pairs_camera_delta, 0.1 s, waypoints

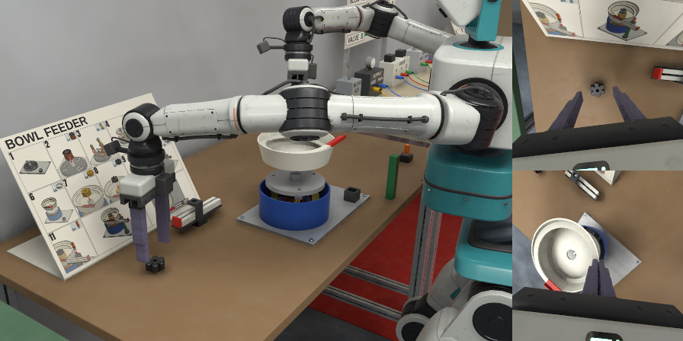R 96 -98 1377, -2 99 15, 6 -15 99, 2. L -205 150 1135, 0 92 39, 35 -36 86, 70. Base. Camera 640, 0 -92 -39

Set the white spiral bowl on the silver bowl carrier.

R: position x=+1 y=+8 z=+2 rotation rx=-0.4 ry=+0.6 rz=+0.1 grip=-2 | L: position x=+1 y=+0 z=+0 | base forward=+0 left=+0 turn_left=+0.0
